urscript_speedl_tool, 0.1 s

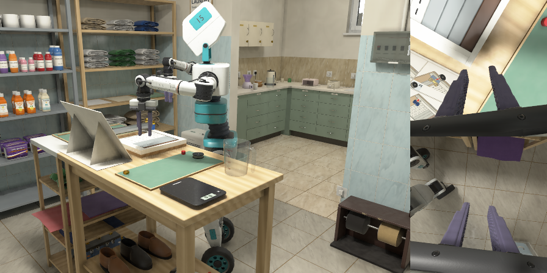R -248 395 2377, 0 100 0, -69 0 72, 34. L -292 441 1659, 0 100 1, 99 0 -12, 38. Base. Camera 572, 0 26 96, 100 -1 0

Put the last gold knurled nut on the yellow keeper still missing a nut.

speedl(in_tool([0.000, 0.000, 0.000, 0.00, 0.00, 0.00]), a=5) # right
rq_move(187) # right
speedl(in_tool([-0.239, -0.017, 0.055, 0.02, 0.00, -0.67]), a=5) # left
rq_move(178) # left
set_base([0.000, 0.000, 0.00])
